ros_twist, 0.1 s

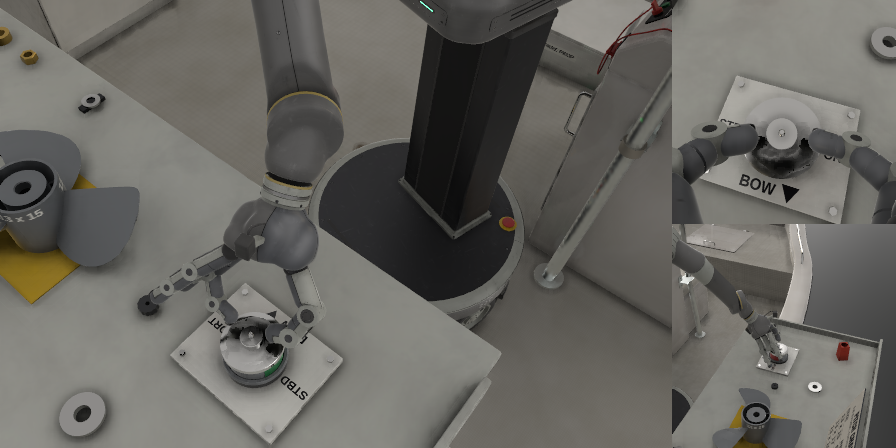R 650 352 89, 56 35 -75, 51 -86 -3, 42, tips 0 -34 158, 30 122 159, 0 31 160, -30 122 159. Camera 760 698 816, -33 -47 -82, -82 57 1

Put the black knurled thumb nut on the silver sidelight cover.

twist: {linear: {x: 0.019, y: -0.039, z: 0.058}, angular: {x: -0.21, y: 0.08, z: 0.13}}
gripper: {position: 0.042}
thumb: {thumb_x: 0.000, thumb_y: 0.000, thumb_z: 0.000}
index: {index_x: 0.000, index_y: 0.000, index_z: 0.000}
middle: {middle_x: 0.000, middle_y: 0.000, middle_z: 0.000}
ring: {ring_x: 0.000, ring_y: 0.000, ring_z: 0.000}
